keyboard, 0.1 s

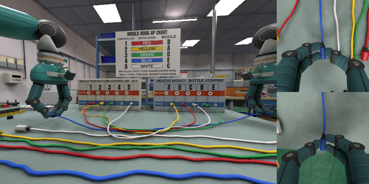R 425 75 298, 5 100 0, -4 0 100, 6, tips 0 -12 146, 12 12 147, -12 11 147. L -272 77 286, -5 100 1, -28 0 -96, 5, tips 0 12 145, 12 -11 146, -12 -10 147. Base. Camera 124, 0 5 100, 100 0 0

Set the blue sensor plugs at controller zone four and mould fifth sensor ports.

R> a2 r6 q3 x6 L> d8 r6 w1 e2 x5
